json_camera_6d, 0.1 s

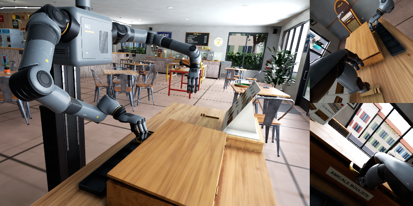R -54 155 873, 33 94 9, 86 -26 -44, 0, tips 17 38 123, 24 49 124, 6 46 122, -13 47 120. L 217 -83 1217, -6 96 26, 14 -25 96, 50, tips 17 -14 124, 27 -80 125, 6 -80 125, -16 -80 121. Base. Camera 495, 6 -96 -26
{"right": {"position": [-0.054, 0.155, 0.873], "rotation": [0.388, -0.217, 0.896, 0.862, -0.258, -0.436], "gripper": 0.000, "thumb": [0.017, 0.038, 0.123], "index": [0.024, 0.049, 0.124], "middle": [0.006, 0.046, 0.122], "ring": [-0.013, 0.047, 0.120]}, "left": {"position": [0.217, -0.083, 1.217], "rotation": [-0.989, -0.094, 0.116, 0.136, -0.255, 0.957], "gripper": 0.050, "thumb": [0.017, -0.014, 0.124], "index": [0.027, -0.080, 0.125], "middle": [0.006, -0.080, 0.125], "ring": [-0.016, -0.080, 0.121]}, "base": [0.000, 0.000, 0.000]}

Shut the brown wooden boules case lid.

{"right": {"position": [-0.059, 0.164, 0.876], "rotation": [0.385, -0.213, 0.898, 0.867, -0.251, -0.431], "gripper": 0.000, "thumb": [0.017, 0.054, 0.117], "index": [0.023, 0.036, 0.119], "middle": [0.006, 0.045, 0.121], "ring": [-0.013, 0.043, 0.118]}, "left": {"position": [0.216, -0.083, 1.217], "rotation": [-0.989, -0.094, 0.116, 0.136, -0.255, 0.957], "gripper": 0.050, "thumb": [0.017, -0.013, 0.124], "index": [0.027, -0.081, 0.125], "middle": [0.006, -0.079, 0.125], "ring": [-0.016, -0.080, 0.121]}, "base": [0.000, 0.000, 0.000]}
